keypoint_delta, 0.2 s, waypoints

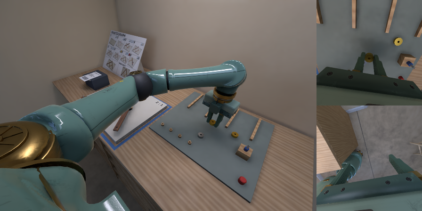R 536 211 -201, 0 100 0, 73 0 -69, 110. L 224 390 371, 0 100 1, 66 0 -75, 25. Base. Camera 1309, 0 63 77, 100 0 0

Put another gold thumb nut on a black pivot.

R499500500 L466467508483499517515499480 B500500500
